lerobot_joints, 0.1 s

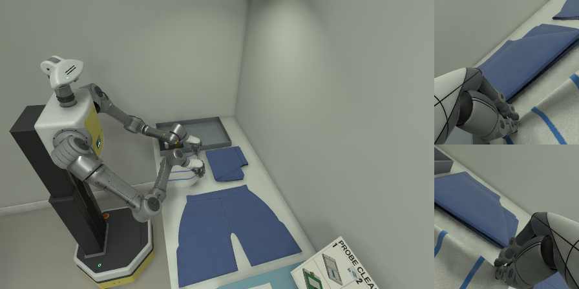R joints 38 27 -67 100 -1 -76 80, 635 -44 82, 17 1 -98, 98 0 17, 0, tips 17 39 134, 25 50 134, 5 50 135, -11 52 132. L joints 22 26 -38 98 8 -66 42, 657 172 55, 8 -1 -100, -99 11 -8, 0, tips 17 -42 135, 26 -53 136, 8 -53 136, -11 -52 131. Torso joints 826. Base. Camera 439 -1007 1159, 23 73 -65, 97 -24 6
{"right_j1.pos": 38.4, "right_j2.pos": 27.1, "right_j3.pos": -67.2, "right_j4.pos": 100.4, "right_j5.pos": -1.0, "right_j6.pos": -76.5, "right_j7.pos": 80.1, "right_grip.pos": 0, "right_thumb_x.pos": 16.6, "right_thumb_y.pos": 38.7, "right_thumb_z.pos": 134.3, "right_index_x.pos": 25.3, "right_index_y.pos": 50.1, "right_index_z.pos": 134.3, "right_middle_x.pos": 5.5, "right_middle_y.pos": 50.3, "right_middle_z.pos": 135.1, "right_ring_x.pos": -11.2, "right_ring_y.pos": 51.8, "right_ring_z.pos": 131.7, "left_j1.pos": 22.4, "left_j2.pos": 26.0, "left_j3.pos": -37.8, "left_j4.pos": 98.4, "left_j5.pos": 7.6, "left_j6.pos": -65.7, "left_j7.pos": 42.2, "left_grip.pos": 0, "left_thumb_x.pos": 17.0, "left_thumb_y.pos": -42.0, "left_thumb_z.pos": 135.1, "left_index_x.pos": 25.9, "left_index_y.pos": -53.5, "left_index_z.pos": 135.6, "left_middle_x.pos": 8.2, "left_middle_y.pos": -53.2, "left_middle_z.pos": 135.6, "left_ring_x.pos": -10.9, "left_ring_y.pos": -51.7, "left_ring_z.pos": 131.4, "t1.pos": 826.2, "forward.pos": 0.0, "left.pos": 0.0, "turn_left.pos": 0.0}

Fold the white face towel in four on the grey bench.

{"right_j1.pos": 37.4, "right_j2.pos": 27.8, "right_j3.pos": -68.3, "right_j4.pos": 103.8, "right_j5.pos": -5.6, "right_j6.pos": -79.1, "right_j7.pos": 82.5, "right_grip.pos": 0, "right_thumb_x.pos": 19.6, "right_thumb_y.pos": 68.6, "right_thumb_z.pos": 121.3, "right_index_x.pos": 20.1, "right_index_y.pos": 36.1, "right_index_z.pos": 127.7, "right_middle_x.pos": 5.4, "right_middle_y.pos": 42.2, "right_middle_z.pos": 130.3, "right_ring_x.pos": -11.2, "right_ring_y.pos": 51.8, "right_ring_z.pos": 131.8, "left_j1.pos": 20.7, "left_j2.pos": 26.6, "left_j3.pos": -37.1, "left_j4.pos": 103.3, "left_j5.pos": 5.0, "left_j6.pos": -67.3, "left_j7.pos": 43.3, "left_grip.pos": 0, "left_thumb_x.pos": 20.9, "left_thumb_y.pos": -73.1, "left_thumb_z.pos": 121.3, "left_index_x.pos": 20.8, "left_index_y.pos": -37.1, "left_index_z.pos": 127.7, "left_middle_x.pos": 6.0, "left_middle_y.pos": -43.8, "left_middle_z.pos": 130.5, "left_ring_x.pos": -11.0, "left_ring_y.pos": -51.9, "left_ring_z.pos": 131.4, "t1.pos": 827.5, "forward.pos": -0.2, "left.pos": 0.1, "turn_left.pos": 0.0}
